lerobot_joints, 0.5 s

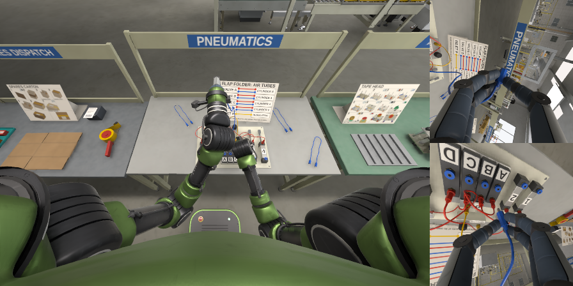R joints -19 -8 117 -27 -77 -88, 508 -92 192, 39 38 -84, -49 86 16, 3, tips 0 -9 144, 12 13 147, -12 9 145. L joints -44 10 135 -63 -51 -139, 550 -14 569, 93 -6 -37, 37 13 92, 2, tips 0 10 144, 12 -11 147, -12 -8 146. Torso joints 798. Base. Head 0 60. Camera 99 0 937, 50 0 -87, 0 -100 0
{"right_j1.pos": -19.0, "right_j2.pos": -7.8, "right_j3.pos": 117.2, "right_j4.pos": -27.2, "right_j5.pos": -76.9, "right_j6.pos": -88.5, "right_grip.pos": 2, "right_thumb_x.pos": 0.0, "right_thumb_y.pos": -8.7, "right_thumb_z.pos": 144.5, "right_index_x.pos": 11.5, "right_index_y.pos": 13.1, "right_index_z.pos": 147.2, "right_middle_x.pos": -11.5, "right_middle_y.pos": 9.5, "right_middle_z.pos": 145.4, "left_j1.pos": -44.4, "left_j2.pos": 10.0, "left_j3.pos": 135.2, "left_j4.pos": -62.6, "left_j5.pos": -51.2, "left_j6.pos": -139.1, "left_grip.pos": 2, "left_thumb_x.pos": 0.0, "left_thumb_y.pos": 9.9, "left_thumb_z.pos": 144.3, "left_index_x.pos": 11.5, "left_index_y.pos": -11.0, "left_index_z.pos": 147.2, "left_middle_x.pos": -11.5, "left_middle_y.pos": -7.8, "left_middle_z.pos": 145.5, "t1.pos": 797.9, "forward.pos": 0.0, "left.pos": 0.0, "turn_left.pos": 0.0, "pan.pos": 0.1, "tilt.pos": 59.9}

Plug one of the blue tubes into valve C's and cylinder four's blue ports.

{"right_j1.pos": 3.1, "right_j2.pos": 11.1, "right_j3.pos": 98.2, "right_j4.pos": 2.0, "right_j5.pos": -105.6, "right_j6.pos": -112.1, "right_grip.pos": 0, "right_thumb_x.pos": 0.0, "right_thumb_y.pos": 6.5, "right_thumb_z.pos": 137.2, "right_index_x.pos": 11.5, "right_index_y.pos": -2.8, "right_index_z.pos": 140.8, "right_middle_x.pos": -11.5, "right_middle_y.pos": -0.8, "right_middle_z.pos": 141.3, "left_j1.pos": -37.2, "left_j2.pos": 15.2, "left_j3.pos": 129.2, "left_j4.pos": -37.7, "left_j5.pos": -75.9, "left_j6.pos": -121.8, "left_grip.pos": 0, "left_thumb_x.pos": 0.0, "left_thumb_y.pos": -5.5, "left_thumb_z.pos": 136.7, "left_index_x.pos": 11.5, "left_index_y.pos": 4.1, "left_index_z.pos": 140.0, "left_middle_x.pos": -11.5, "left_middle_y.pos": 3.3, "left_middle_z.pos": 140.7, "t1.pos": 797.9, "forward.pos": 0.0, "left.pos": 0.0, "turn_left.pos": 0.0, "pan.pos": 0.1, "tilt.pos": 59.9}
